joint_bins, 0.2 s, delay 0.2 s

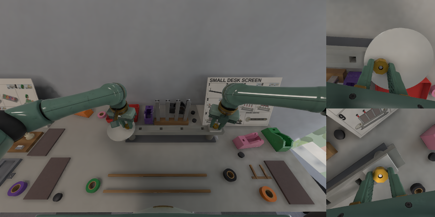R joints 100 51 -113 105 111 -83 99, 457 -267 128, -1 0 -100, -37 -93 0, 29. L joints 76 41 -81 105 108 -108 -92, 459 182 129, 0 0 -100, 17 99 0, 27. Torso joints 337. Base. Head 0 47. Camera 146 0 593, 68 0 -73, 0 -100 0

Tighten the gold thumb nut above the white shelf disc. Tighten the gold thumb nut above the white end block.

128 128 128 128 128 129 130 0 128 128 128 128 128 128 127 0 128 128 128 128 128 128
